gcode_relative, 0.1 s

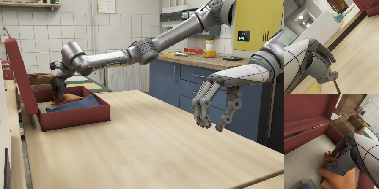R 794 -399 30, 3 0 -100, 37 -93 1, 5, tips 16 38 134, 16 71 135, 7 47 73, -11 45 65. L 533 312 123, 34 2 -94, -93 18 -33, 26, tips 15 -30 134, 25 -72 135, 6 -72 135, -11 -72 132. Base. Camera 867 747 311, -36 -90 -23, -93 37 -1

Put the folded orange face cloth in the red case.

T1 G91 G1 X0.0 Y0.0 Z0.0 A0.0 B0.0 C0.0 S6.5
T1 M100 (ring) 0.0 -0.5 1.4
